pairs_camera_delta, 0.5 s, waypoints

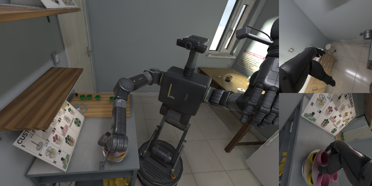R -175 309 719, 8 62 78, -88 -32 34, 40, tips 15 9 124, 15 84 126, 7 44 74, -10 41 64, -21 39 58. L 299 39 354, -9 83 56, 55 -42 72, 96, tips 15 12 123, 21 -106 124, 4 -106 125, -13 -107 122, -28 -104 102. Base. Camera 783, 9 -82 -56

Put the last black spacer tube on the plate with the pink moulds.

R: position x=-4 y=-22 z=-8 rotation rx=-0.3 ry=-0.2 rz=+0.3 grip=+1 thumb thumb_x=+0 thumb_y=+0 thumb_z=+0 index index_x=+0 index_y=+1 index_z=+0 middle middle_x=+0 middle_y=+0 middle_z=+0 ring ring_x=+0 ring_y=+0 ring_z=+2 little little_x=+0 little_y=+0 little_z=+2 | base forward=+0 left=+0 turn_left=+0.0
